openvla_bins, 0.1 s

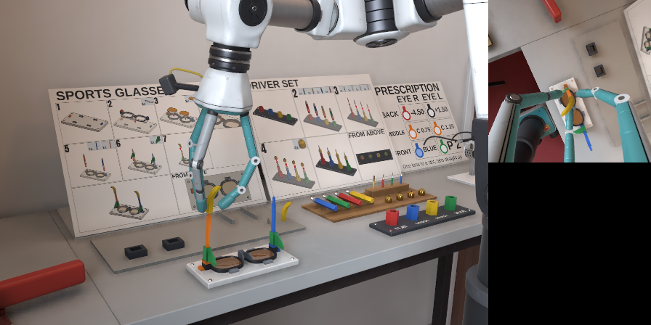R -54 59 781, -16 95 29, 36 -21 91, 30, tips 0 -21 200, 19 10 199, -18 10 199. Camera 369, 0 -97 -24

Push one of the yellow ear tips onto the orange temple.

128 128 128 128 128 128 43 128 128 128 128 128 128 128 128 128
